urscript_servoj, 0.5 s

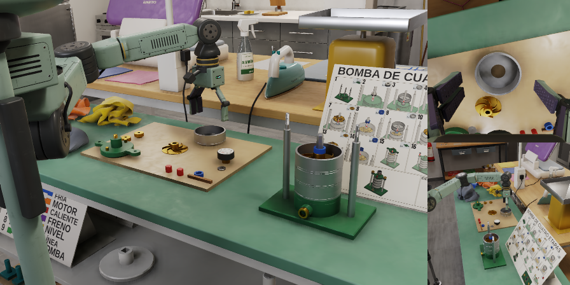R joints -43 98 85 77 83 97 157, 823 47 89, -1 -1 -100, -19 -98 1, 111. Torso joints 618. Base. Camera -210 -719 495, 75 55 -36, 58 -81 -4
servoj([-0.7573, 1.7043, 1.4771, 1.3369, 1.4512, 1.6940, 2.7440])
rq_move(20)
set_torso([0.618])
set_base([0.000, 0.000, 0.0000])

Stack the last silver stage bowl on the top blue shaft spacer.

servoj([-0.7627, 1.6890, 1.4928, 1.3560, 1.4729, 1.6698, 2.7355])
set_base([0.000, 0.000, -0.0001])
